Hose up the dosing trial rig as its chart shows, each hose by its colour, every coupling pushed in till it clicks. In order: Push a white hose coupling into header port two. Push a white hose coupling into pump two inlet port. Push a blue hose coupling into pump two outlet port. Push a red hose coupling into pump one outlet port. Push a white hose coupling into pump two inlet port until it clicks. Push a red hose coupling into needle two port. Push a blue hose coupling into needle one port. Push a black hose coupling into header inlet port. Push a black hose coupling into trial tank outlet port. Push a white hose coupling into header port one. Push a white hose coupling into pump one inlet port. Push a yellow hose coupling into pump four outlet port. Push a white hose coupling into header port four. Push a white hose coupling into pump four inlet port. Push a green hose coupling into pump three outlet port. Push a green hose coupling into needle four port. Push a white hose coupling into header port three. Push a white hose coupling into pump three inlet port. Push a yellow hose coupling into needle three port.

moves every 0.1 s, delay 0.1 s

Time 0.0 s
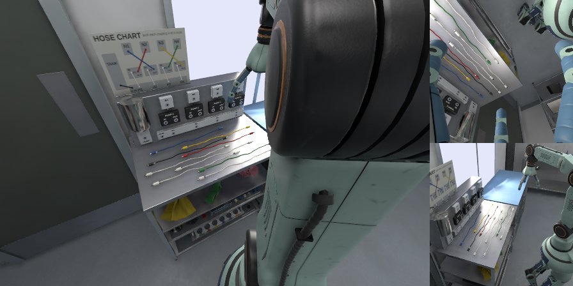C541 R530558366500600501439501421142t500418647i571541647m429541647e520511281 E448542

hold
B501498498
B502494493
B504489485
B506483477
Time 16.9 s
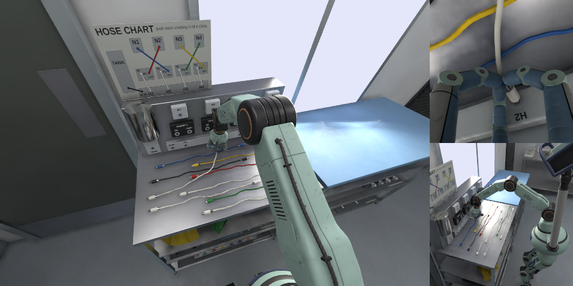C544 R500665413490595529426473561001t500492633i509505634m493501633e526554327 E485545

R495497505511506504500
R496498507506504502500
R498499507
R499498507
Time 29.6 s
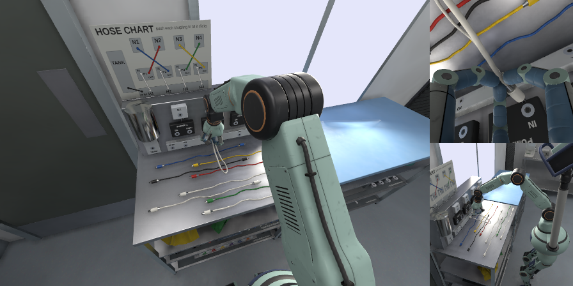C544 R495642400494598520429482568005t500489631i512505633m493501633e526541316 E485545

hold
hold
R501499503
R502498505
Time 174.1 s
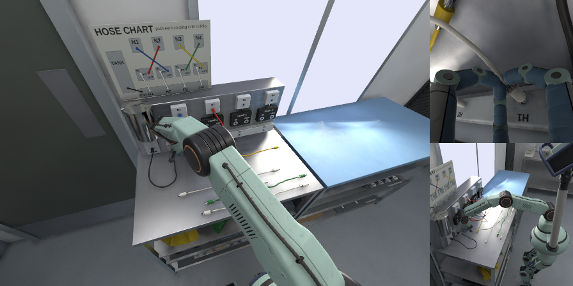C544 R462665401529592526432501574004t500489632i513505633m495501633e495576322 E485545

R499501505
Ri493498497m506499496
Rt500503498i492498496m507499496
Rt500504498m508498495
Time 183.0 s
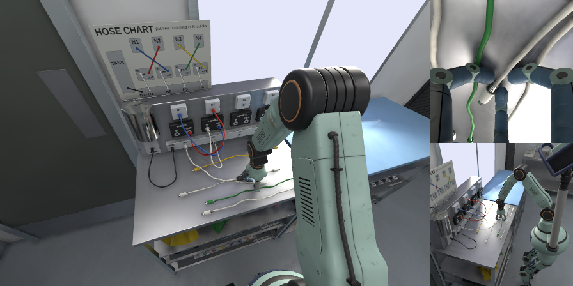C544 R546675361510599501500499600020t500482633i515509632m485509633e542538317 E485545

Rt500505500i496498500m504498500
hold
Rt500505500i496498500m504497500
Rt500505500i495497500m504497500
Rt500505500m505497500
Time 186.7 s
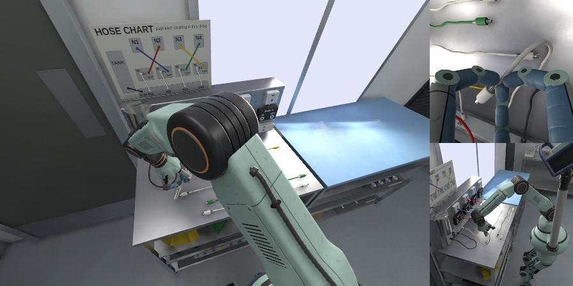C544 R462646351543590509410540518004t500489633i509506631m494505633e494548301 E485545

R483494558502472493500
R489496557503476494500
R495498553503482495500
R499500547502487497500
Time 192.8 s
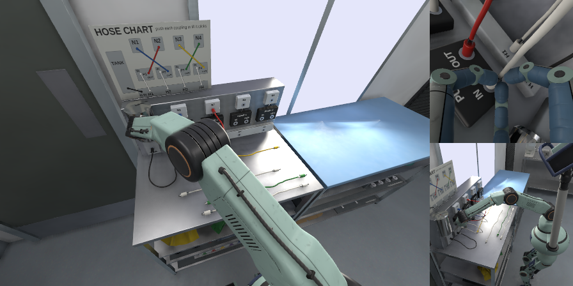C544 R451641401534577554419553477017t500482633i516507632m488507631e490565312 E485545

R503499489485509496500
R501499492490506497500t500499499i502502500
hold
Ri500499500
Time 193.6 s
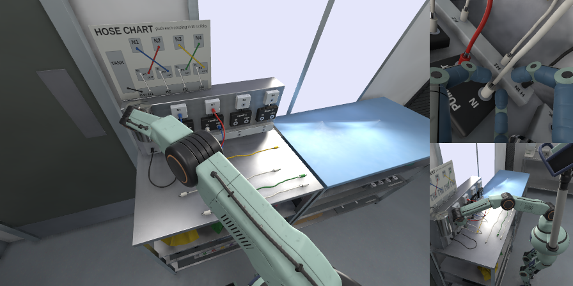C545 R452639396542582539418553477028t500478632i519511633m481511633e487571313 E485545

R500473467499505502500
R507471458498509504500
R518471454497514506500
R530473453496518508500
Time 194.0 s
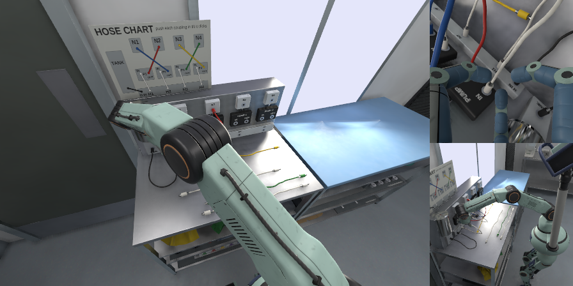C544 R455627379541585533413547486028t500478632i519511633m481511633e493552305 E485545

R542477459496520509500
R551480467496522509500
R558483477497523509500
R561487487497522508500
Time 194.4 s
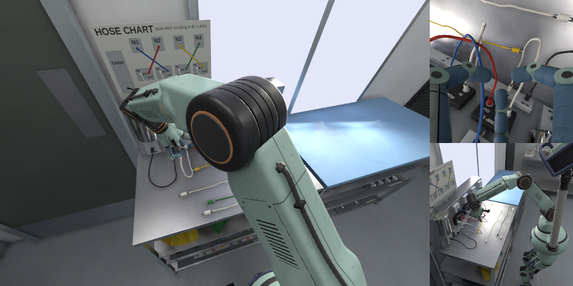C544 R475619364536592517407534512028t500478632i519511633m481511633e510532296 E485545

R564490496498522508500
R564492503499521508500
R565495508500520507500
R564497512501519506500
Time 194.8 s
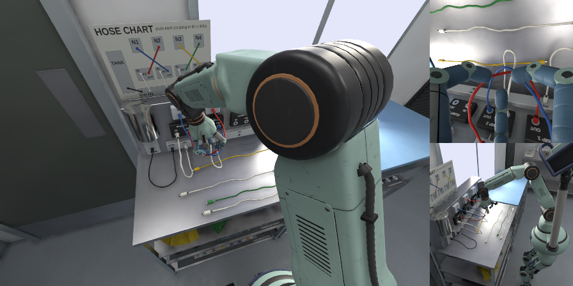C544 R502616365528596506412523540028t500478632i519511633m481511633e527523292 E485545

R562499515501518505500
R561502518501517505500
R559505521502517505500
R559508524503517505500
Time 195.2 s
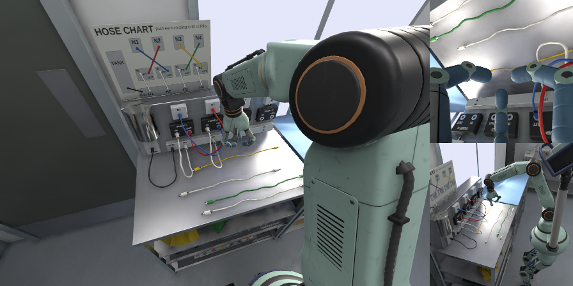C544 R529616372520598501424515563028t500478632i519511633m481511633e537522294 E485545

R557511525503516504500
R556514527503515503500
R553518530503515503500
R551522532503515503500
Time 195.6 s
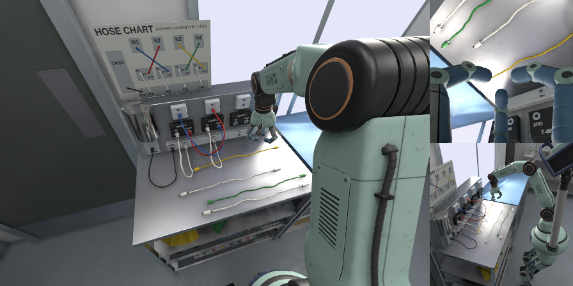C544 R553622384514599501440508580028t500478632i519511633m481511633e546527304 E485545

R548527534503514502500
R544532535503513502500
R538536535503512502500
R534540536503511501500
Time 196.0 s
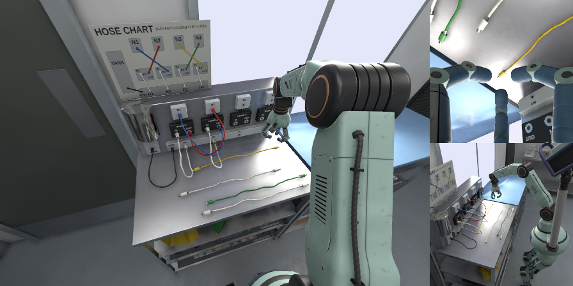C544 R574638401510599502459503591028t500478632i519511633m481511633e555540319 E485545

R527543535503509500500
R520543533502507500500
R514539528502506500500
R509535523502505500500
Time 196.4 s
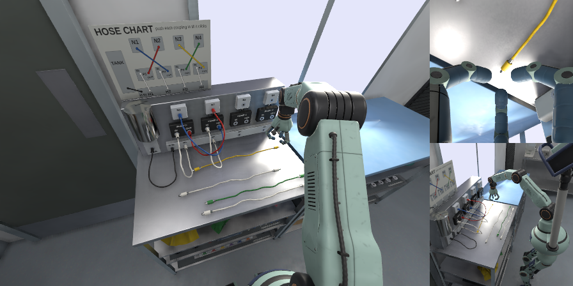C544 R582653413509600502469501595028t500478632i519511633m481511633e561559332 E485545

R504529519
R501523514501502499500
R500513508
hold
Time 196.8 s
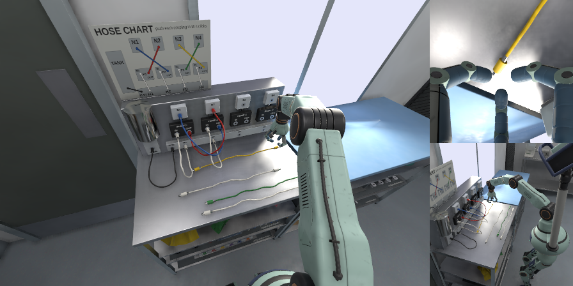C544 R584663419510599503472500596028t500478632i519511633m481511633e563570337 E485545

hold
hold
hold
hold
R499500501
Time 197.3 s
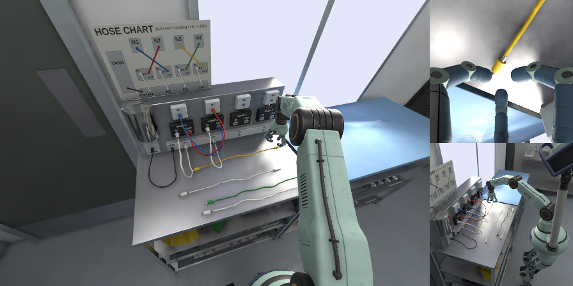C544 R584663419510599503472500596028t500478632i519511633m481511633e562570337 E485545

hold
hold
hold
R495510499500499501500
R490520498
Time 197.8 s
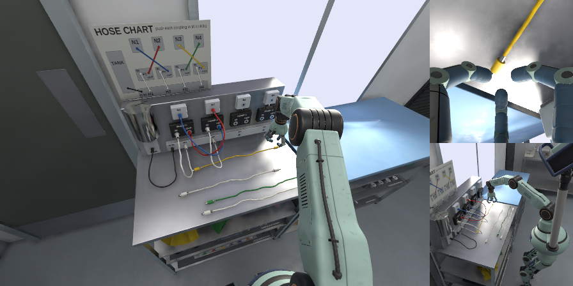C544 R584663419510599503472500596028t500478632i519511633m481511633e562571337 E485545

R490525498500499500500
R493525499
R497521500
R499516500
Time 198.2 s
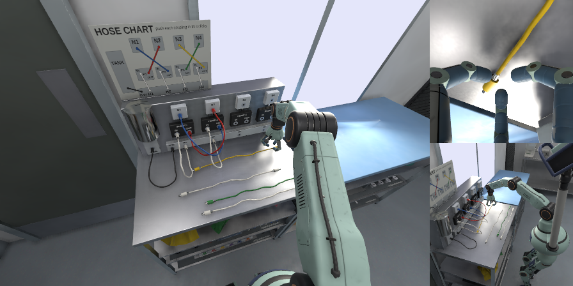C544 R580674418510599503471500596028t500478632i519511633m481511633e561575339 E485545

R500508500
hold
hold
Rt500505501i498499502m505497500
hold
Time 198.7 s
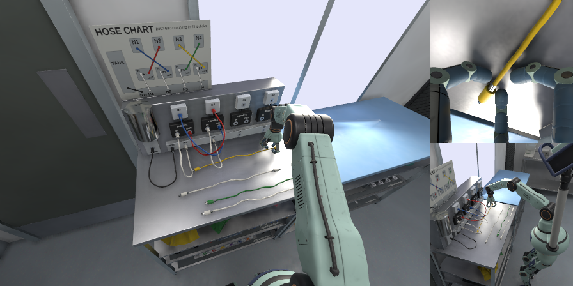C544 R580676419509600504471499596025t500479632i518510631m482510633e561576340 E485545

Ri498499502m505497500
R501504500t500503501i498498502m505497500
Rt500503501i498498502m505497500
Rt500503501i497498502m505497500
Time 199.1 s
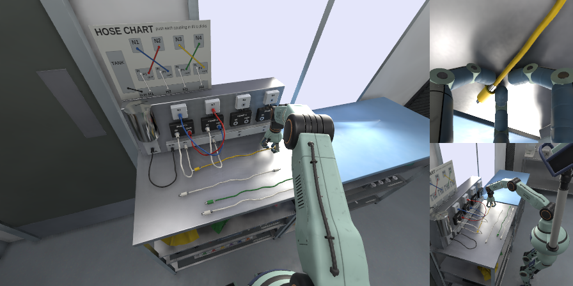C544 R580675419509600504471499596014t500485632i514508631m489507633e561576340 E485545

Rt500504500i497499501m505497499
Rt500504500i497498501m505497499
Rt500504500i497498501m500500499
Rt500499500i497498501
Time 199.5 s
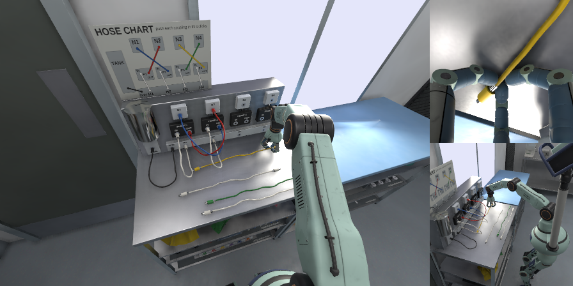C544 R580675419509599504471499596009t500487633i512507632m491506633e561576340 E485545

Ri496498501
Ri496498501
Ri497498501
Rt500502499i499499499m502498498
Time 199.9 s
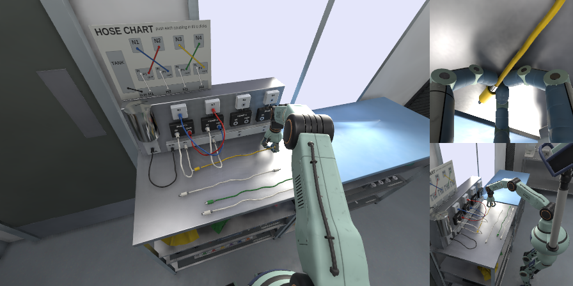C544 R580675419509599504471499596008t500486632i509505632m491507632e561576340 E485545

Rt500504498i497498497m505496496
Rt500507496i494496495m508494494
Rt500506497m507495495
hold
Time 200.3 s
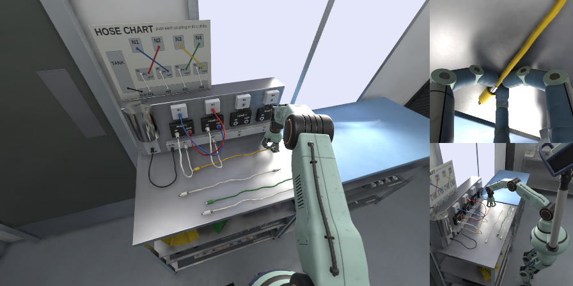C544 R580676419509599503471500596005t500487631i508505630m494506631e561576340 E485545

R500500500
R500497500
R501490498500499500500t500504498i496497498m503496497
R502481494t500502500i498499500m501497499
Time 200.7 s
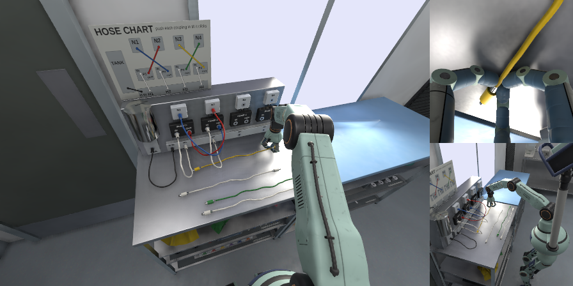C544 R580674418510599503470500595004t500487631i508505630m494506631e561575339 E485545

R505475483500498500500i499499500m500497500
R509474470499497500500m500497499
R514475457499495500500t500503499i497498499m501497499
R516480447499492499500t500504498i497497498m502496498
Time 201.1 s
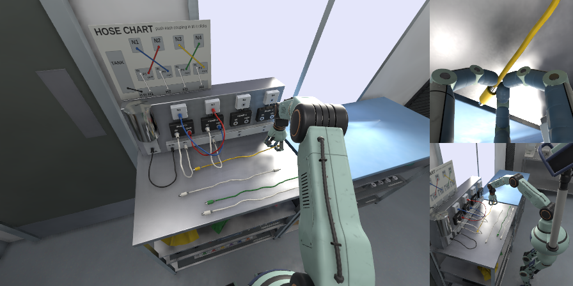C544 R583665409510599504467500594005t500487632i508506632m494506631e562558331 E485545

R518483441499490499500t500505498i496497497m503496497
R519486440499488499500t500506497i495496496m504495496
R519486442499483499500i494496495m505495496
R519485447499476498500t500506496i493495494m505494495
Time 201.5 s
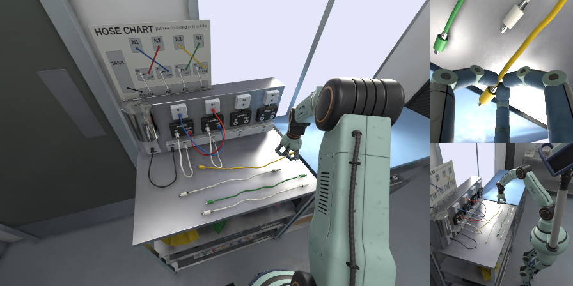C544 R591658384510599506452500587005t500487632i508506632m494506631e564538316 E485545

R518484459500470498500i493495495
R514484475500467498500
R511484489500466497500
R509485498500466497500
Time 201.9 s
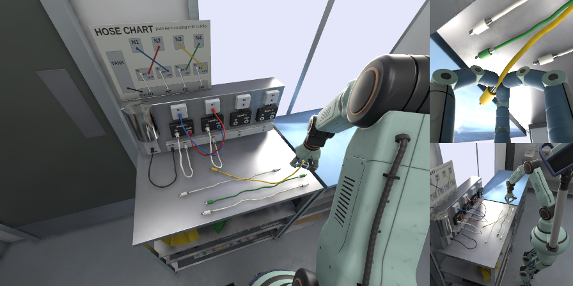C544 R598651370510599511418502558004t500487632i508505632m495506631e565529305 E485545

R507485504501466498500
R505485510502466498500
R501487523502467498500
R496490541502470499500
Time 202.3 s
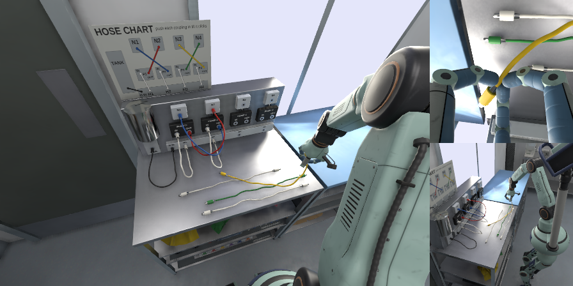C544 R600644375506598519400505504004t500487632i508505632m495506631e566528303 E485545

R490494554501477500500
R486497560501484500500
R484500562501489500500
R483502561501493500500
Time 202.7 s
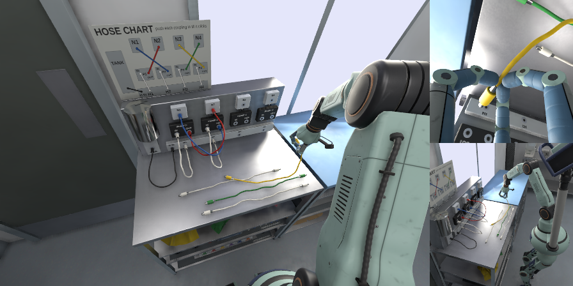C544 R594642399501598520403506477004t500487632i508505632m495506631e567539316 E485545

R485503556502496500500
R486503551502497500500
R488503544
R489504537501499500500
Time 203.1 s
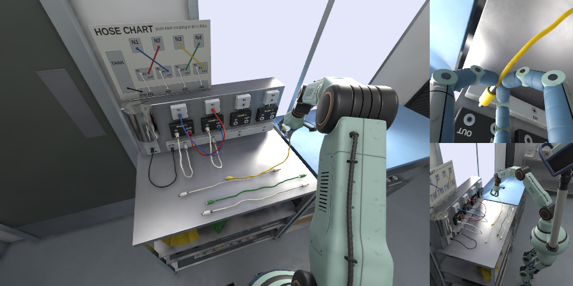C544 R588643421500598521404506473004t500487632i508505632m495506631e566555329 E485545

R492504529
R494503521
R496501513t500505498i496497497m503496498
Rt500503499i498498498m501497499
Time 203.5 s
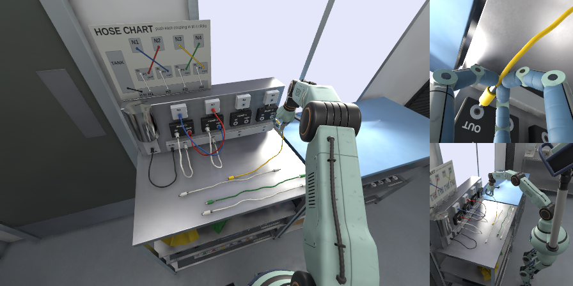C544 R585644430500598521404506472004t500487632i508505632m495506631e566566334 E485545

R500500501
hold
hold
hold
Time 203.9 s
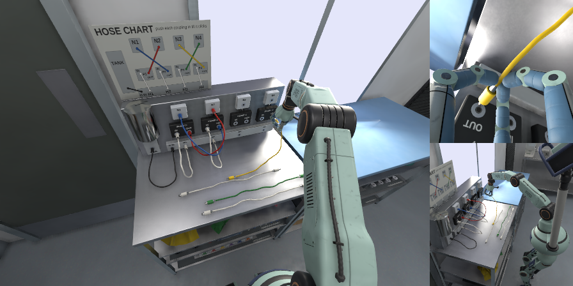C544 R585644431500598521404506472005t500487633i508506632m495506632e566566335 E485545

R498499504
R496499508
R495500509
R495501509
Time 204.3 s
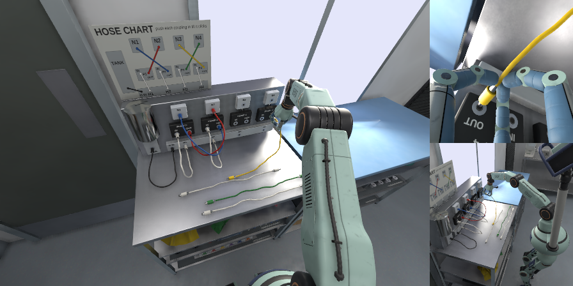C544 R583644434500598521404506472005t500487633i508506632m495506632e566570336 E485545

R496501507
R497502506
R497503505
R498503505
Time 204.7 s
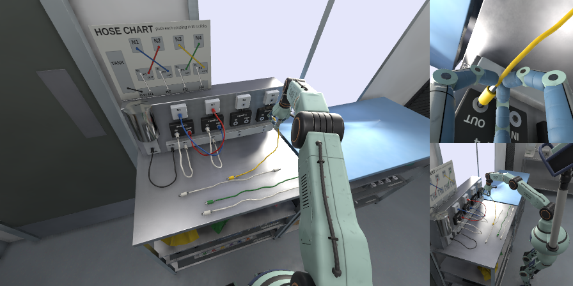C544 R582645436500598521404506472005t500487633i508506632m495506632e565575338 E485545

R498501505
R498499505t500504498i497497497m502496498
Rt500505497i496496496m503496497
Ri495496496m503495497
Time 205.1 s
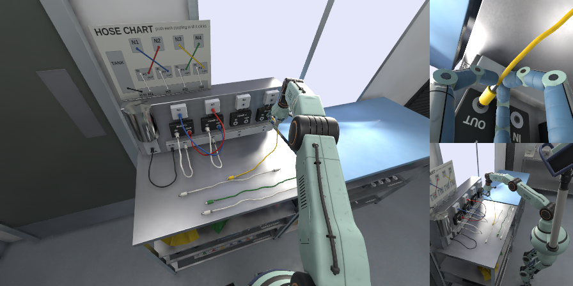C544 R582645438500598521404506472005t500487633i508506632m495506631e565578340 E485545

Rt500506496i494495495m504495496
Ri493495495m505494496
Rt500507496m505494495
R499499503
R499499504501499500500
R499498505505499501500
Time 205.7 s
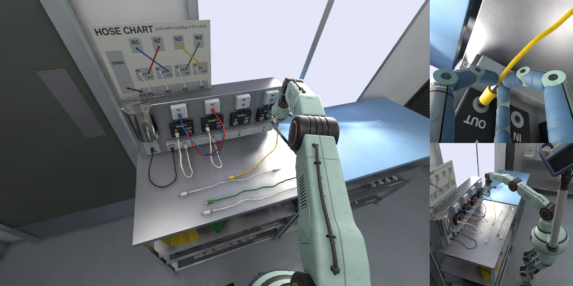C544 R582645438500598521404506472004t500487632i508506632m496506631e565578340 E485545

R499495504509499502500
R499492504510499502500
R499493504511499503500
R498497506512499504500i493495495
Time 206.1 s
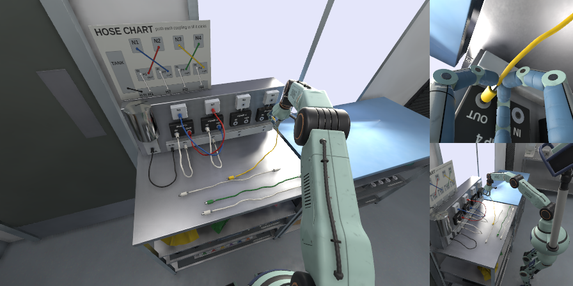C544 R582643439497594533404506472003t500487632i508505631m496506631e565565335 E485545

R498497508513499504500
R498498509511499503500m504494496
R497498511508500502500
R496499512
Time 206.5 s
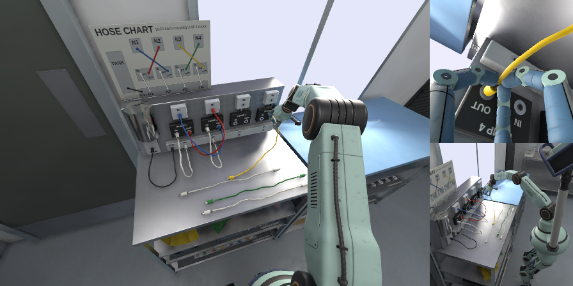C544 R581642441491587549404506472003t500487632i509504631m497506630e566560332 E485545

R496500511
R496498509501499500500
R496497508
R495500507
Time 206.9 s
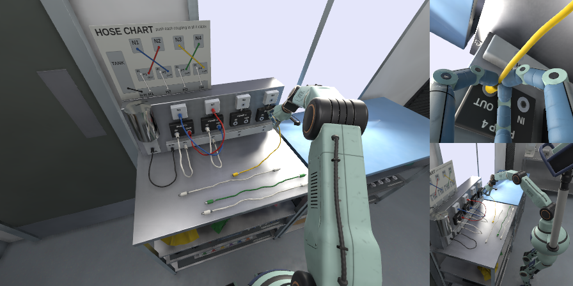C544 R581642442491586549404506472004t500487632i510503630m498506630e566560332 E485545

R493502507
R495504508
R498505508
R500503509
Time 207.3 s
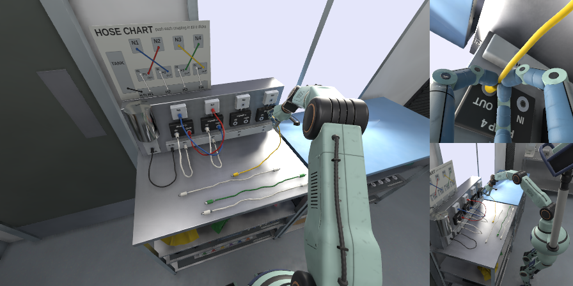C544 R581642442491586550404506472003t500487632i510503630m498506629e566560333 E485545

R501501509
R498500508
R495500508
hold
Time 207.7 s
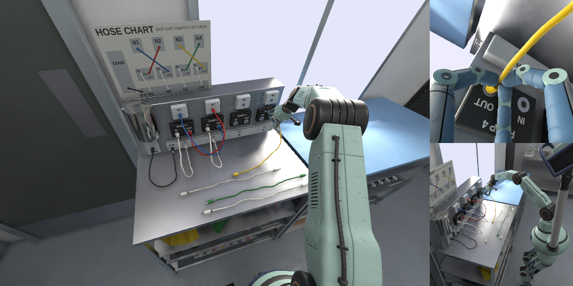C544 R581642442491586550404506472004t500488632i510503630m498506629e566560332 E485545

hold
R497501504t500505497i493498497m501496498
R498500501499500499500t500499499i499502500m494500501
R499499498494500498500t500493500i507506502m487505503
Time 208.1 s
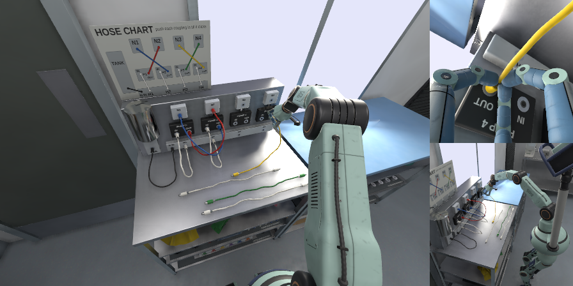C544 R581642441491587549404506472005t500486632i510504630m497506630e566559331 E485545

R501497494489500497500t500491501i509507502m485506503
R503496491484501495500t500492501i509506502m486505503
R505493490482501494500t500497500i505503501m490503501
R504496493488501496500i502501500m493501500
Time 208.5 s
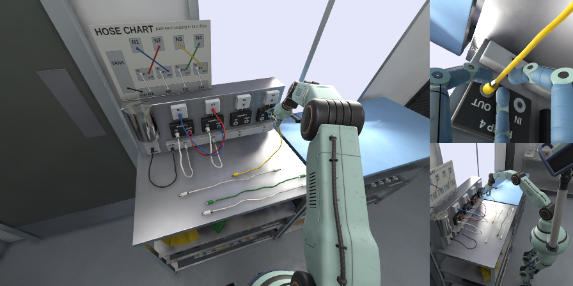C544 R583640437497595531404507471028t500477633i519511633m481512633e565566335 E485545

Rm496500500
R500500499m499500500
R500500500499500500500m500499500
R500500500m502499500
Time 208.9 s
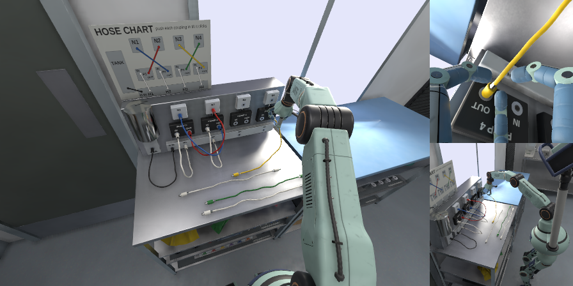C544 R583640437499596527404507472030t500478632i519511632m478512632e565568336 E485545

hold
Rm502500500
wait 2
R500499500
hold
